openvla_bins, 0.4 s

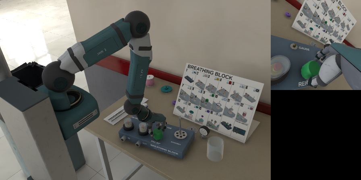R 111 202 1327, 12 83 54, 92 -29 25, 33, tips 10 12 125, 20 76 126, 6 44 69. Base. Camera 996, -12 -83 -54

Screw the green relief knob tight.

128 128 128 128 128 128 32 126 139 128 130 117 127 128 128 128 128 128 128
